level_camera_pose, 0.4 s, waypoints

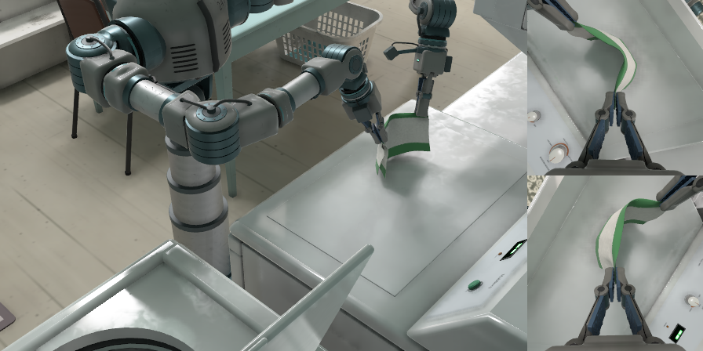R 224 894 1241, 42 90 11, 91 -41 -12, 2. L 331 894 1337, -14 90 -42, -8 41 91, 2. Base. Camera 1018, -2 63 78, 100 3 0
R556723560542590511591459488002 L583724584486590458492541591002 B500500500

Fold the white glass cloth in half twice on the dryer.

R560723565538591515591460513001 L581723584482591462517541590000
